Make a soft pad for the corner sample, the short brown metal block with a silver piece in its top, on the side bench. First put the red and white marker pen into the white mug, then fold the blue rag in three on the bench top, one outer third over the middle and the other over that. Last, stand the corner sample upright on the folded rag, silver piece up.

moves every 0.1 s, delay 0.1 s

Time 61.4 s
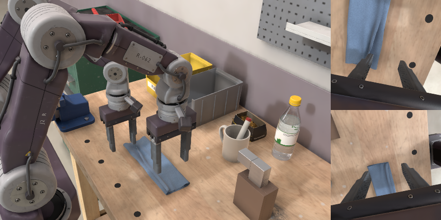C533 R505649408500600500416500446071e454554381 L467672454500600500415500447060e420561450

R533482496500500500504 L504499509
R533486495 L504499508
R532490495 L504500507
R533492495 L504500507
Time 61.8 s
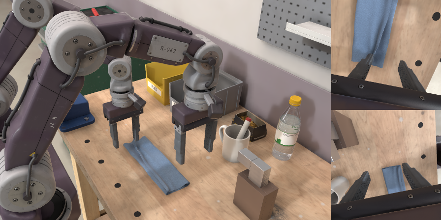C533 R520641406499600501416500446075e463558382 L469672457500600500415500447060e421562452

R534493494500500499503 L503499507
R535495495 L503500506
R536496495 L504501506
R536496495 L504502506
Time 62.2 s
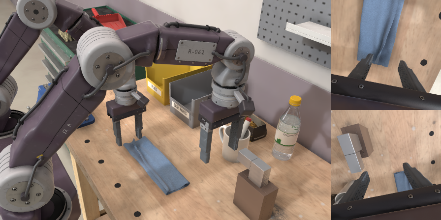C533 R535638404499600501416500446078e474566383 L471673460500600500415500447060e423563453

R535495495 L504502505
R529497495 L503502504
R517499496e530552505 L501501503
R506500499e516535504 L500500502
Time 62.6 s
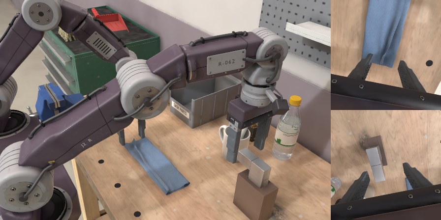C533 R549636402500600501416500446078e490584385 L473674462500600500415500447060e424565454

hold
R498500500
hold
R498500500
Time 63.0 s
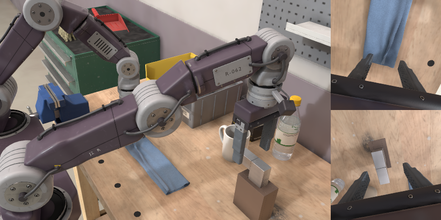C533 R551636401500600501416500446078e494593385 L473674463500600500415500447060e425565455

hold
hold
R497499501e497495501
hold
hold
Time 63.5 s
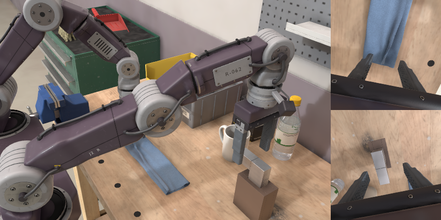C533 R551637401500600501416500446078e494592385 L473674463500600500415500447060e425565455

hold
hold
L499501500
R498500500 L498502500
L498503500
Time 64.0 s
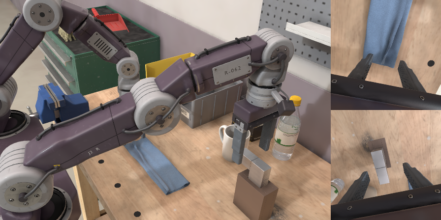C533 R551637401500600501416500446078e494591385 L473674463500600500415500447060e425565455

L498504499
L497505498
L496505498
L496505498
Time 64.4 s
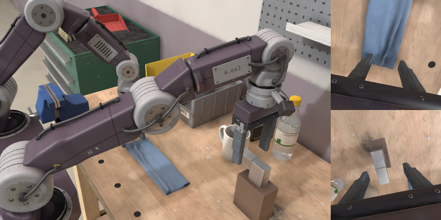C533 R551637401500600501416500446078e493591385 L473676462500600500415500447060e425566455

L496505498
L494504498
L493502498
L493500498
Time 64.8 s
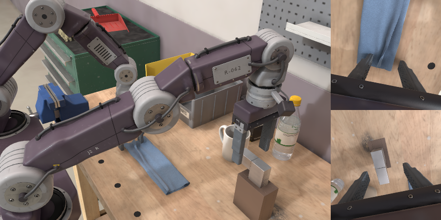C533 R551637401500600501416500446078e493591385 L471679461500600500415500447060e426566454

L493499497
L492499496
L492499496
L492498496
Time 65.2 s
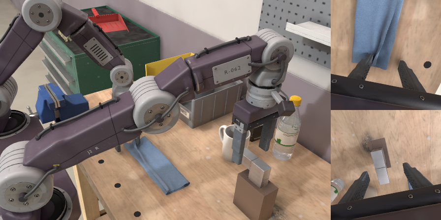C533 R551637401500600501416500446078e493591385 L469679460500600500415501447060e424565454

L493498496
L492499496
L492500496
L494501498
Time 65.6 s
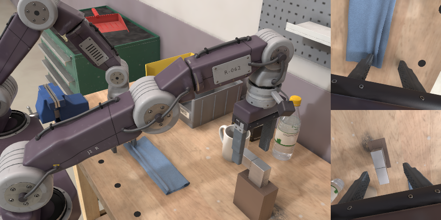C533 R551637401500600501416500446078e493591385 L466678458500600501415501447060e423563453

L497502499
L499503500
hold
L498497500
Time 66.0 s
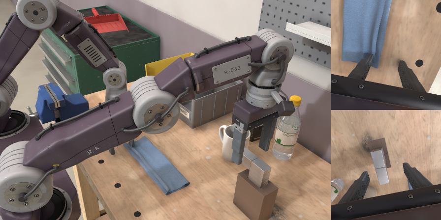C533 R551637401500600501416500446078e493591385 L465679457500600500415500447060e423563452

L498493500
L498489501
L497486501
L497485501
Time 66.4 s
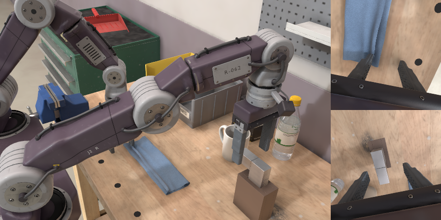C533 R551637401500600501416500446078e493591385 L464677458500600500415501447060e421562452

L498486500
L498488500
L498491500
L498495500
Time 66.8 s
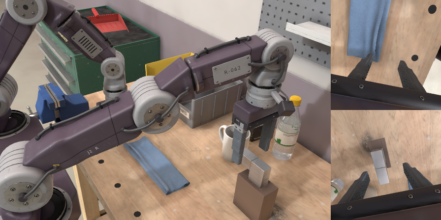C533 R551637401500600501416500446078e493591385 L464671458500600500415501447060e417560452

hold
L499499500
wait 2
R500501499 L498497502
R501504499e501501500 L496493503
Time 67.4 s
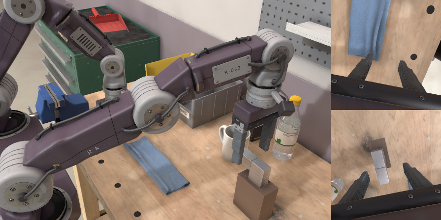C533 R551637401500600501416500446078e493591385 L464670458500600500415500447060e416559452

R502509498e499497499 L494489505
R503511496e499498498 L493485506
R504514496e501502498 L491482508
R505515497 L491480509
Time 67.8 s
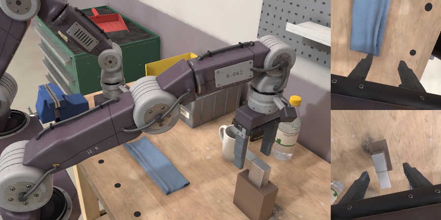C533 R553641400500600501416500446078e493590385 L462666459500600500415501447060e413557452

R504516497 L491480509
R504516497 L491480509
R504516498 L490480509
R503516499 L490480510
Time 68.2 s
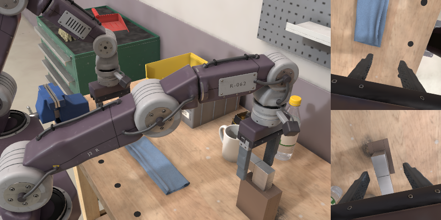C533 R555648399500600501416500446078e494592384 L459657463501600500415501447060e406554453

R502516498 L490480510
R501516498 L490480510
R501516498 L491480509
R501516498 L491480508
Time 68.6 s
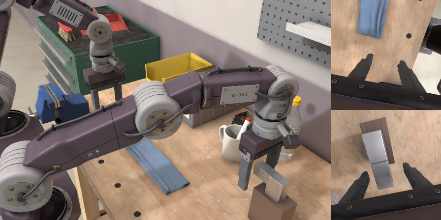C533 R556656398500600501416500446078e494592383 L455649468501600500415501447060e399552453

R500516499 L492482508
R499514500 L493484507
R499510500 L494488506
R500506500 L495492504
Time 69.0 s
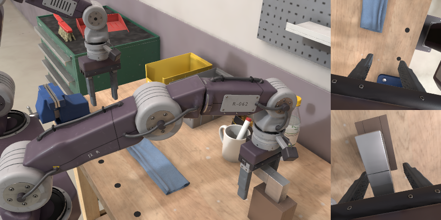C533 R557663398500600501416500446078e495593383 L452641471501600500415501447060e394551452

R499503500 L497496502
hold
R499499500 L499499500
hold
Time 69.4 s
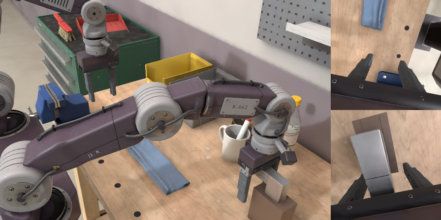C533 R557665398500600501416500446078e495593383 L451639472500600500415500447060e393551452

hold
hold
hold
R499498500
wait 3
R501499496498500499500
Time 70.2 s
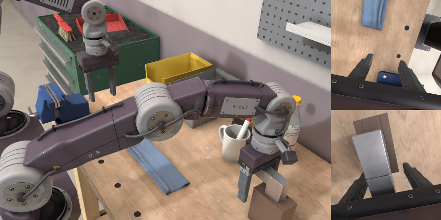C533 R557665398500600501416500446078e495593383 L451639472500600500415500447060e393551452

R502498493497500498500
R504497490496500497500
R506497487495500497500
R508497486495500497500
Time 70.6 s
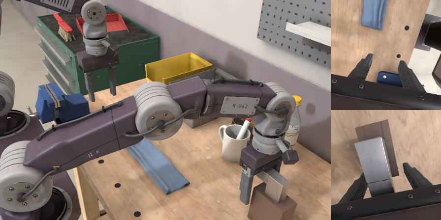C533 R559665395502600497416500446078e495592383 L451639472500600500415500447060e393551452

R508498486495500496500
R508498486494500496500
R508497487494500496497
R506497490496500497500
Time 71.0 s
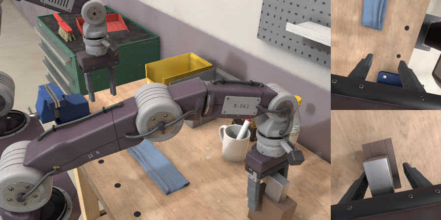C533 R563664389507599489416500446078e495593383 L451639472500600500415500447060e393551452

R504497492497500498500
hold
R499499499499500499500
R499499500
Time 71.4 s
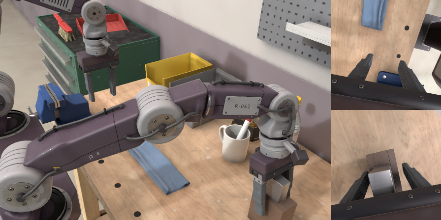C533 R565663385510598485416500446075e495594382 L451639472500600500415500447060e393551452

hold
hold
hold
R499499500500500500489
hold
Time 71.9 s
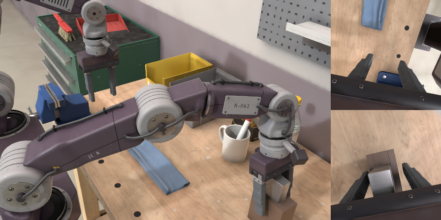C533 R565663385511598484416500446075e495593382 L451639472500600500415500447060e393551452

R498499500
hold
R499499500500500500490
R499499500
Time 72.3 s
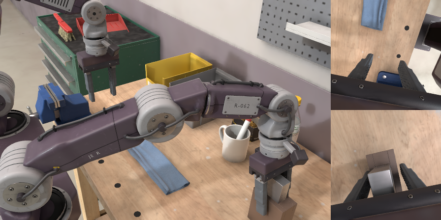C533 R565663385510598484416500446064e495593382 L451639472500600500415500447060e393551452

hold
hold
R498499500500500500460
R498499500500500500460
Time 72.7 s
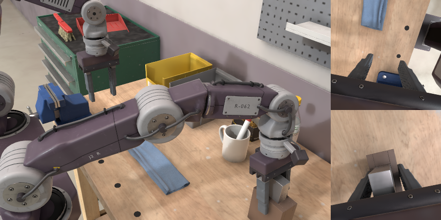C533 R565663385510598484416500446054e495594382 L451639472500600500415500447060e393551452

R498499500500500500490
R499499500500500500490
R499499500500500500490
hold
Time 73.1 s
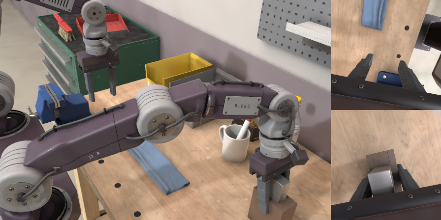C533 R565663385510598484416500446050e495594382 L451639472500600500415500447060e393551452

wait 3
R498495500
R498491500
R497486500
R495483501
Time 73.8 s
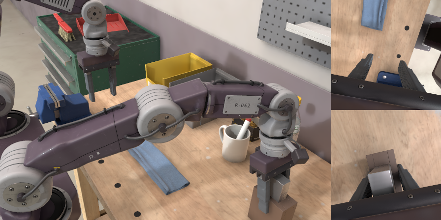C533 R565662385510598484416500446050e495594382 L451639472500600500415500447060e393551452

R493482501
R492484502
R490486504
R489487505
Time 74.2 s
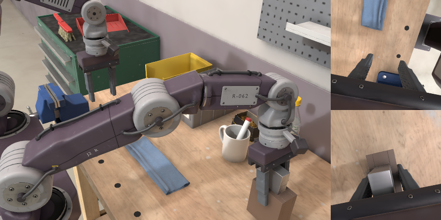C533 R563656386510598484416500446050e493590382 L451639472500600500415500447060e393551452

R489490504
R491493503
R494495502
hold
